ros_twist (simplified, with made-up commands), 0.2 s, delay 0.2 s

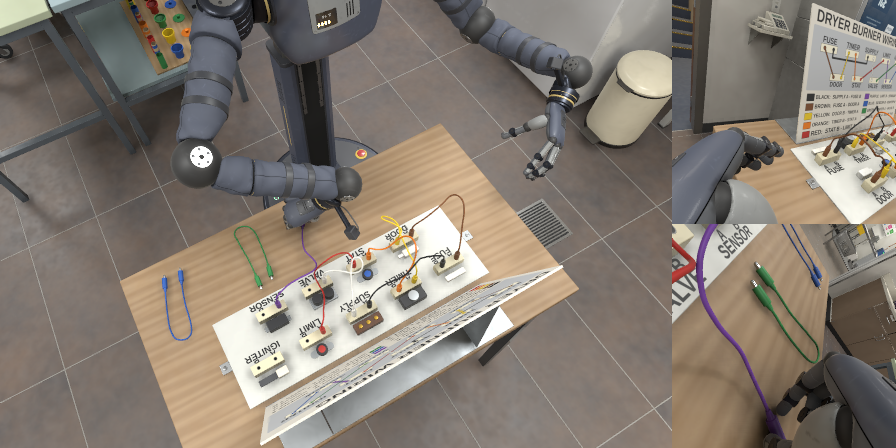R 369 -260 15, -32 6 -94, -17 -98 -1, 9, tips 15 30 124, 15 64 125, 6 44 74, -10 40 66, -22 39 60. L 539 236 140, -16 -79 -59, -96 25 -9, 96, tips 15 12 123, 21 -106 124, 4 -106 125, -13 -107 122, -28 -104 102. Camera 941 -442 1131, -42 20 -89, 51 86 -4

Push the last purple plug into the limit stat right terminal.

right_twist: {linear: {x: -0.029, y: -0.068, z: 0.001}, angular: {x: 0.00, y: 0.14, z: 0.04}}
right_gripper: {position: 0.009}
right_thumb: {thumb_x: 0.000, thumb_y: 0.000, thumb_z: 0.000}
right_index: {index_x: 0.000, index_y: 0.000, index_z: 0.000}
right_middle: {middle_x: 0.000, middle_y: 0.000, middle_z: 0.000}
right_ring: {ring_x: 0.000, ring_y: 0.000, ring_z: 0.000}
right_little: {little_x: 0.000, little_y: 0.000, little_z: 0.000}
left_twist: {linear: {x: 0.000, y: 0.000, z: 0.000}, angular: {x: 0.00, y: 0.00, z: 0.00}}
left_gripper: {position: 0.096}
left_thumb: {thumb_x: 0.000, thumb_y: 0.000, thumb_z: 0.000}
left_index: {index_x: 0.000, index_y: 0.000, index_z: 0.000}
left_middle: {middle_x: 0.000, middle_y: 0.000, middle_z: 0.000}
left_ring: {ring_x: 0.000, ring_y: 0.000, ring_z: 0.000}
left_little: {little_x: 0.000, little_y: 0.000, little_z: 0.000}
